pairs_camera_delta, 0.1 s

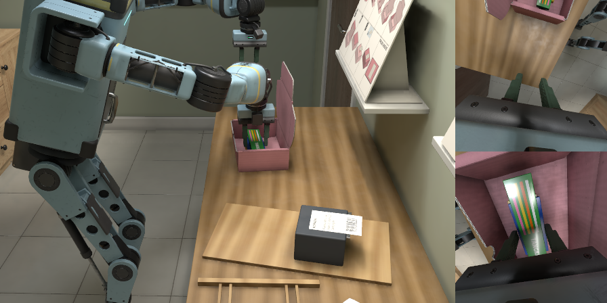R 88 -30 1650, 1 89 46, 100 -5 6, 54. L 72 -295 1799, -2 89 46, -100 2 -7, 36. Base. Camera 770, -1 -89 -46

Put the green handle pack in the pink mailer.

R: position x=+0 y=-8 z=-5 rotation rx=+0.0 ry=+0.1 rz=+0.0 grip=+1 | L: position x=+2 y=+1 z=-6 | base forward=+0 left=+0 turn_left=+0.0
